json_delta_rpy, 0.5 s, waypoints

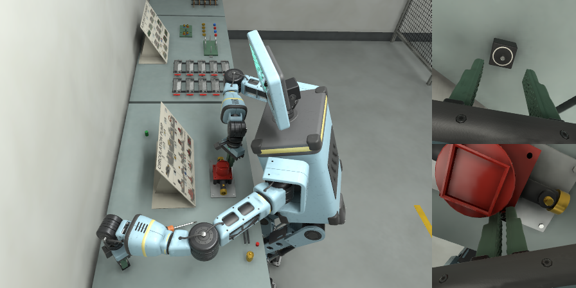R 298 -14 65, 5 10 -99, 83 -56 -2, 7. L 550 573 64, -1 0 -100, -82 57 1, 50. Base. Camera 88 1047 1260, 18 -69 -70, -95 -30 4

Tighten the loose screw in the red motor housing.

{"right": {"position": {"x": 0.9, "y": 0.7, "z": 0.8}, "rotation": {"roll": 1.7, "pitch": 3.7, "yaw": -33.6}, "grip": 0.16}, "left": {"position": {"x": 0.5, "y": 0.0, "z": 0.3}}, "base": {"forward": -0.1, "left": 0.0, "turn_left": 0.0}}
